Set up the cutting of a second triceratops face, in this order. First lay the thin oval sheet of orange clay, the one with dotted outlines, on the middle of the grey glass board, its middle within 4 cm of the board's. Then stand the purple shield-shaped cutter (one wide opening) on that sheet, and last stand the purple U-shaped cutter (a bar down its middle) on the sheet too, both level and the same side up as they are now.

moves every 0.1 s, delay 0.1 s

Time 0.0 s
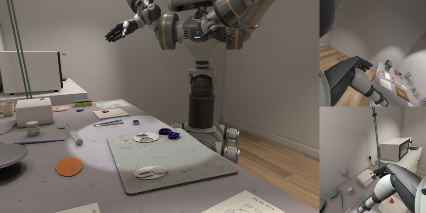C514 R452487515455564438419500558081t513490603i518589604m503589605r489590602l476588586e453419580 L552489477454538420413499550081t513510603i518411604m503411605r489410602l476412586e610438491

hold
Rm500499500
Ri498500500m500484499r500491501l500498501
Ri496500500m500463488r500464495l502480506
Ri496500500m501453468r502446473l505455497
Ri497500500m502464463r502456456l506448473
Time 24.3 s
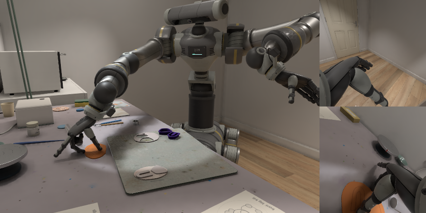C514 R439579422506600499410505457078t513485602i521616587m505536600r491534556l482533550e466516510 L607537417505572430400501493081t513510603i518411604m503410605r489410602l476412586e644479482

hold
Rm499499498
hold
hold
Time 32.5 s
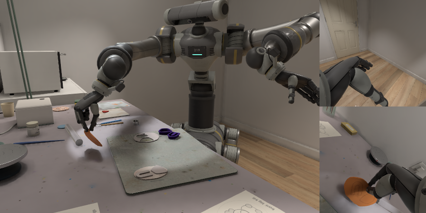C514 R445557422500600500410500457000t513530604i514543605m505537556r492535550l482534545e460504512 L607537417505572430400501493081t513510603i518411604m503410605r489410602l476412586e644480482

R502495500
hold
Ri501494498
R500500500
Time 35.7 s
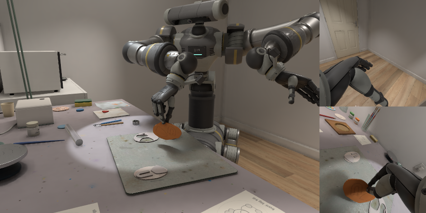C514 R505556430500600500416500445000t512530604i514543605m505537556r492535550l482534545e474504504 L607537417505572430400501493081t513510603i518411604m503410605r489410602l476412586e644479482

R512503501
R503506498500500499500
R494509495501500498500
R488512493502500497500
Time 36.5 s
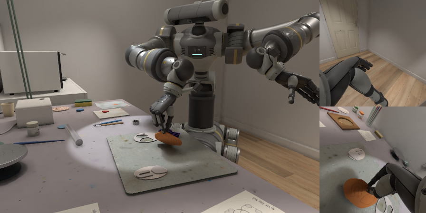C514 R501563426510599507417512445000t512530604i514543605m505537556r492535550l482534545e476508504 L607537417505572430400501493081t513510603i518411604m503410605r489410602l476412586e644479482

R486511491505500492500
R488511492505500493500
R490511493504500493500
R491514493504499493500
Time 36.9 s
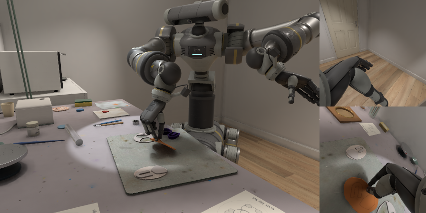C514 R497568422521597514419525447000t513530604i514543605m505537556r492535550l482534545e478511504 L607537417505572430400501493081t513510603i518411604m503410605r489410602l476412586e644479482

R491516494504500494500
R494515495503500495500
R496511497502500497500
R498506499
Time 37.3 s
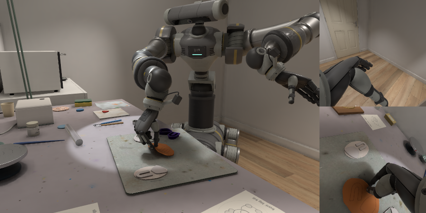C514 R494573420528594518422533448000t513531604i514543605m505537556r492535550l482534545e483513503 L607537417505572430400501493081t513510603i518411604m503410605r489410602l476412586e644479482

hold
R500500500500500500500
hold
Ri501494498
Rt500501500i500499499m500500501r500500501l500500501
Rt500493500i499509500m500500504r500499502l501499502
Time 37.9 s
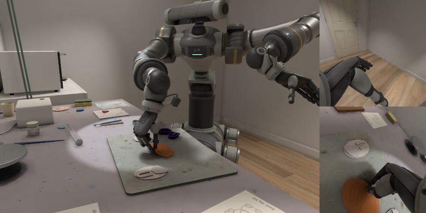C514 R494574420528594519422534448000t513531604i514544606m505537556r492535550l482534545e484513502 L607537417505572430400501493081t513510603i518411604m503410605r489410602l476412586e644479482

Rt500488501i499516500m500500505r500498503l501498503
Rt500488501i499516500m500500503r500498503
Rm500500502r500500502
Rm500500502l500500501
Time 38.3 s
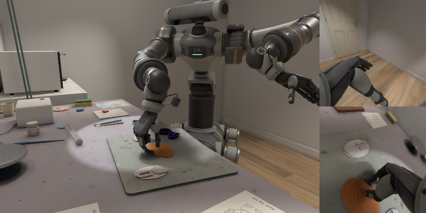C514 R494574420528594519422534448017t512519605i513560605m506536561r492533554l483532548e484513502 L607537417505572430400501493081t513510603i518411604m503410605r489410602l476412586e644479482

Rr500501501
hold
Rr500500501l500501501
Rr500500501
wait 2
R500494501t500497500i500503500
R500486503499499499500t500494500i500506500
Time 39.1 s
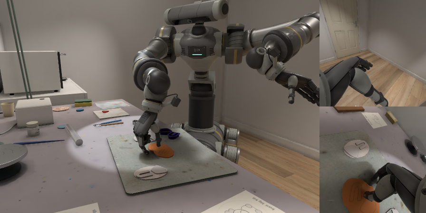C514 R494574421528594519422534448019t512517605i513561605m506536562r492533555l482533550e484513502 L607537417505572430400501493081t513510603i518411604m503410605r489410602l476412586e644479482

R499477507499498499500t500491500i500509500e476488505
R499473511499497499500t500489500i500510500
R500476516497494499500
R501484520495491498500i500504500
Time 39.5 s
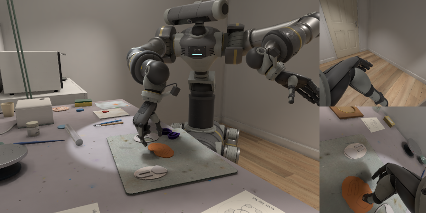C514 R494565424529594518424534444034t512507605i513571605m506536562r492533555l482533550e472509506 L607537417505572430400501493081t513510603i518411604m503410605r489410602l476412586e644479482

R500492519493487496500
R500497516492485495500
R500499519491484495500
R500499522491483496500
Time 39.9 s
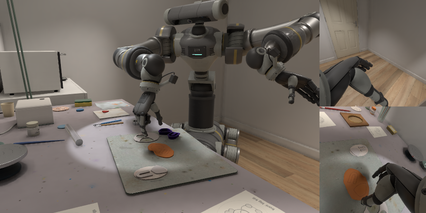C514 R494561432530594513438530428038t512504605i513574605m506536562r492533555l482533550e456511516 L607537417505572430400501493081t513510603i518411604m503410605r489410602l476412586e644479482

R500500525491483496500e468504528
R501501525491483495500
R500501525491484495500
R499500524491484495500
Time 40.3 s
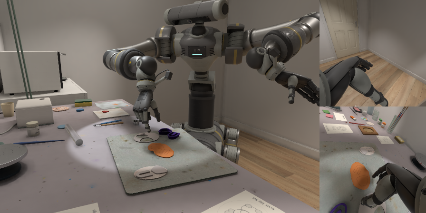C514 R494561442533594508460522411038t512504605i513574605m506536562r492533555l482533550e444513528 L607537417505572430400501493081t513510603i518411604m503410605r489410602l476412586e644480482

R500500522491483496500
R500500518490483496500
R500501515490484495500
R499501513491485495500
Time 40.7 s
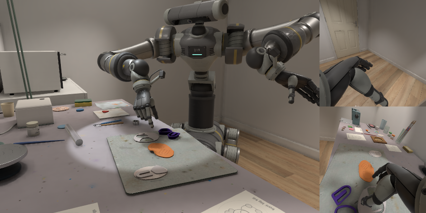C514 R494561450537593504481511403038t512504605i513574605m506536562r492533555l482533550e438515537 L607537417505572430400501493081t513510603i518411604m503410605r489410602l476412586e644479482

R500502516493487497500
R500504520495490498500e490499519
R501507524496493498500e490499520
R501510524498495498500
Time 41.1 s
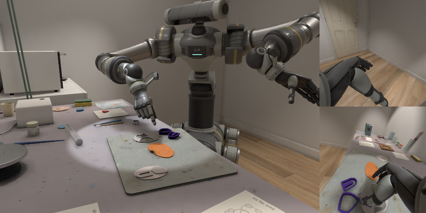C514 R495562458541591501501500400038t512504605i513574605m506536562r492533555l482533550e432516548 L607537417505572430400501493081t513510603i518411604m503410605r489410602l476412586e644479482

R501512520499497499500
R500509513499498499500
R500505507
hold
